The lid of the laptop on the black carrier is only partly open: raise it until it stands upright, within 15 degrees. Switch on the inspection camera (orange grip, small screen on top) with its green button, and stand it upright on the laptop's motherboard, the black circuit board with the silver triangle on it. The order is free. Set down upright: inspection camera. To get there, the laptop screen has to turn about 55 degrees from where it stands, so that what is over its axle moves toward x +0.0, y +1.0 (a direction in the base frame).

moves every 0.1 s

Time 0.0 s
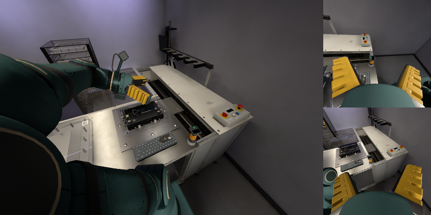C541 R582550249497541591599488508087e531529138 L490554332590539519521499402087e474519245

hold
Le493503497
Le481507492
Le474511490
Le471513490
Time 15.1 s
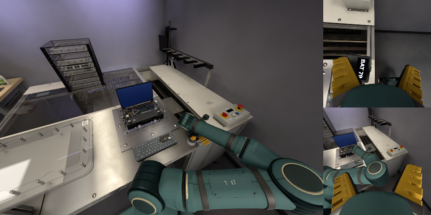C541 R582550249497541591599488508087e530529139 L561636341558579520531501405087e581580265

L499491501e499495499
L498484504e497490502
L494487512e497491516
L489496520e499496529
L488501522e499499532
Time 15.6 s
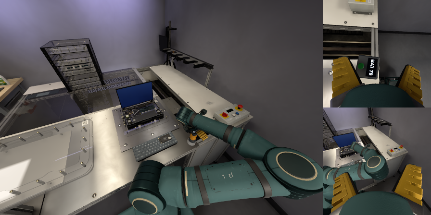C541 R582550249497541591599488508087e530529138 L557631348558579519531501405087e581577271

L490502518e499500526
L494501509e499501515
L498500503
hold
hold
L500510499
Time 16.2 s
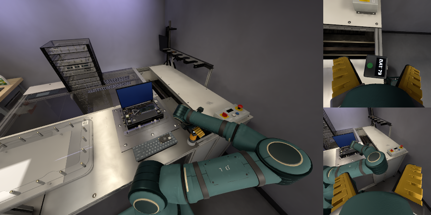C541 R582550249497541591599488508087e530529138 L555632351558579519531500405087e580577278

L500519499
L500520500e503512504
L500518500e503511503
L500511499e502507501
Le500502501
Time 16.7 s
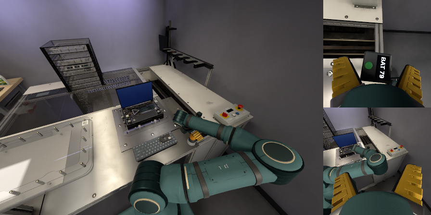C541 R582550249497541591599488508087e530529138 L555641351558579519531501405087e582582280

hold
hold
L500500500500500500460
L500500500500500500460
L500500500500500500460
L500500500500500500460
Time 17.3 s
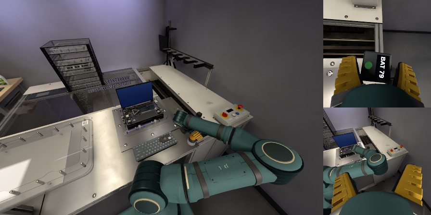C541 R582550249497541591599488508087e530529139 L555641351558579519531501405063e582582280

L500500500499500500460
L500500500500500500490
L500498500500500500490
L500490500500500500490
L501482500e498491495
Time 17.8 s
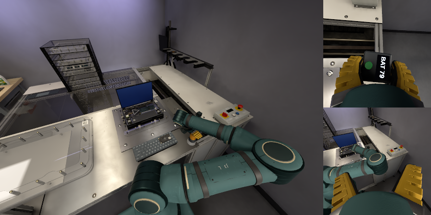C541 R582550249497541591599488508087e530529138 L555639351558579519531500405059e581581280

L500477500e498490494
L500477500e497489495
L500481500
L500487500
L500493500
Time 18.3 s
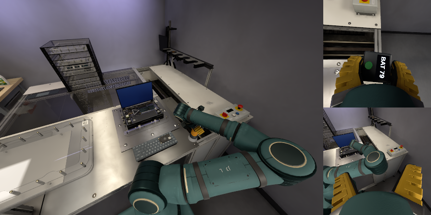C541 R582550249497541591599488508087e531529138 L555629351558579519531500405059e580575277

hold
hold
L488493507500495500500
L474487515500490500500e495492520
L464483521500487500500e493492529
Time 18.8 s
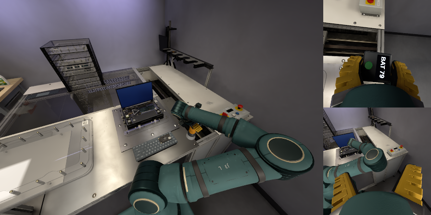C541 R582550249497541591599488508087e530529139 L550626354556579523538500407059e579573281

L458481525500484500500e491491533
L456483526500483500500e488490536
L455487526501483500500e485492538
L453491527501483500500e484494540
L454495528500483500500e483497540
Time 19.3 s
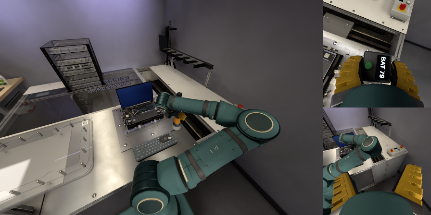C541 R582550249497541591599488508087e531529138 L526618368547579539564500424059e572569301

L453498528500483500500e481499540
L453500527500484500500e480500538
L454500527500484500500e478501536
L453499527500483501500e477502534
L452499527501483501500e476503533
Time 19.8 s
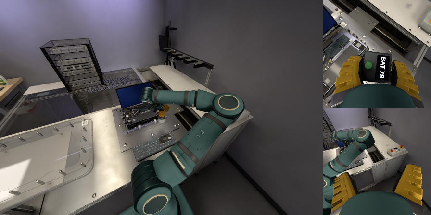C541 R582550249497541591599488508087e531529138 L500617384532579551585499447059e560568323

L453500527501483500500e475504531
L453500528500483500500e474505530
L453499528500483501500e473506528
L454499527501484501500e473506525
L454500527501483500500e472508524
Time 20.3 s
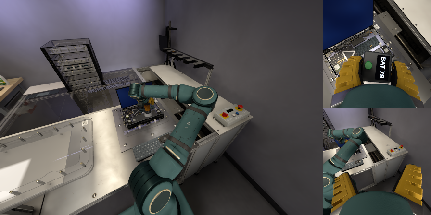C541 R582550249497541591599488508087e531529138 L474617399515579559597500476059e545571339

L453500528500483500500e471509524
L454500527500484500500e471509522
L456502525500484500500e473510519
L462505522501485501500e477513516
L474512516501490501500e484514512
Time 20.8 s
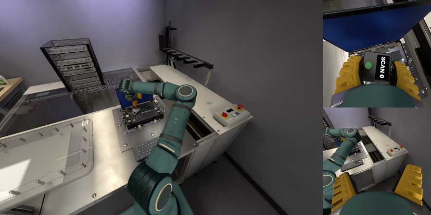C541 R582550249497541591599488508087e531529138 L449618413496579561600500506059e529577351

L488518508500496500500e493512507
L496518503500498500500
L499514501
L501508500
hold
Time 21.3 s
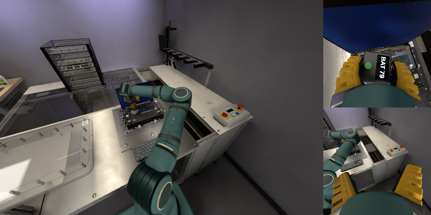C541 R582550249497541591599488508087e530529138 L446626416493579561599500511059e527581353

hold
hold
L500502500500500500525
hold
hold
hold
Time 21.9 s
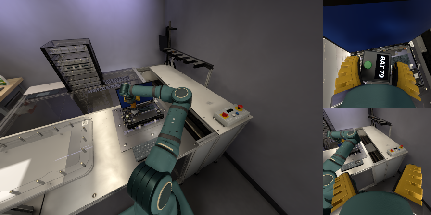C541 R582550249497541591599488508087e531529139 L446626415493579561599500511076e527581353

hold
L500499500
L500497498
L501489492
L502480484e506488494
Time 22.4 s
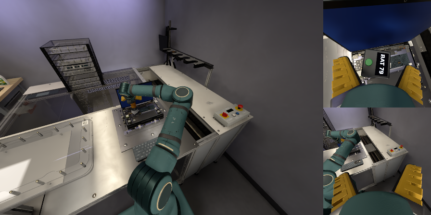C541 R582550249497541591599488508087e531529138 L446623413493579561599500511087e528579352

L503470477e508484491
L503464473e508478488
L503465473e507478488
L503468475e506481489
L502477482e504487492
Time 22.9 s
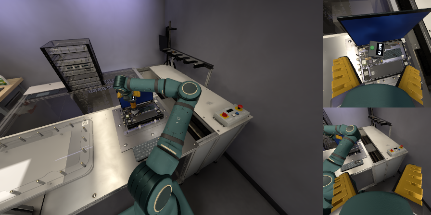C541 R582550249497541591599488508087e531529139 L448606399493579561599500511087e532569347

L501484488e502491494
L501493495
L500498499
hold
hold
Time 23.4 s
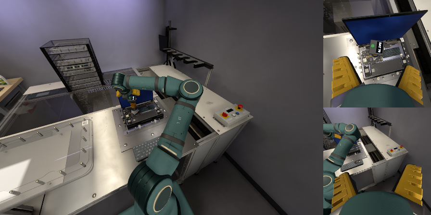C541 R582550249497541591599488508087e530529138 L448603397493579561599500511087e533567345

hold
hold
hold
hold
hold
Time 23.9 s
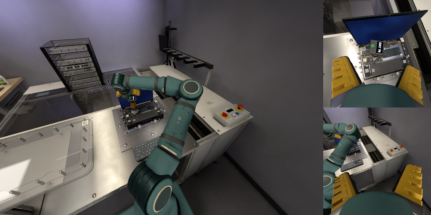C541 R582550249497541591599488508087e530529138 L448603397493579561599500511087e533567345

done
